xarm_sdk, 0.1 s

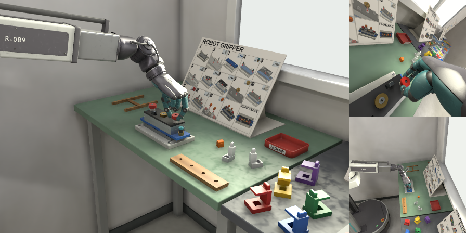R 622 -283 96, 0 1 -100, 15 -99 -1, 20, tips 15 30 122, 24 65 122, 6 64 123, -8 28 64, -17 31 56. Base. Camera -257 -904 529, 76 54 -38, 58 -82 0
arm.set_servo_cartesian([621.8, -283.3, 96.3, -179.3, -0.3, 8.9])
arm.set_gripper_position(179)
arm.move_thumb(14.7, 29.7, 121.7)
arm.move_index(23.9, 65.1, 122.3)
arm.move_middle(5.7, 63.6, 122.7)
arm.move_ring(-7.6, 28.4, 64.1)
arm.move_little(-16.9, 31.2, 56.4)
base.move(0.0, 0.0, 0.0)

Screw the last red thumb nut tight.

arm.set_servo_cartesian([622.6, -283.3, 97.5, -179.6, 0.0, -19.6])
arm.set_gripper_position(42)
arm.move_thumb(16.7, 44.7, 116.7)
arm.move_index(22.9, 58.1, 121.3)
arm.move_middle(5.7, 55.9, 119.7)
arm.move_ring(-7.7, 28.4, 62.7)
arm.move_little(-16.4, 31.4, 57.1)
base.move(-0.2, 0.1, 0.0)
